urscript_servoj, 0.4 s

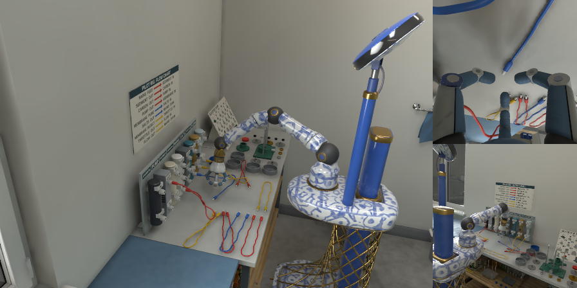R joints 28 65 48 80 -43 51 -138, 623 39 77, 5 18 -98, -96 28 0, 37, tips 0 -26 133, 23 13 133, -23 13 132. Torso joints 593. Base. Camera 151 1716 1158, 25 -87 -43, -96 -28 2
servoj([0.4969, 1.1302, 0.8346, 1.3991, -0.7446, 0.8920, -2.4129])
rq_move(189)
set_thumb([0.000, -0.026, 0.133])
set_index([0.023, 0.013, 0.133])
set_middle([-0.023, 0.013, 0.132])
set_torso([0.593])
set_base([0.000, 0.000, 0.0000])

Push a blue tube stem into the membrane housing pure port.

servoj([0.4666, 1.2527, 0.8292, 1.3239, -0.7737, 0.9031, -2.5612])
set_thumb([0.000, -0.027, 0.133])
set_base([0.000, 0.000, 0.0005])
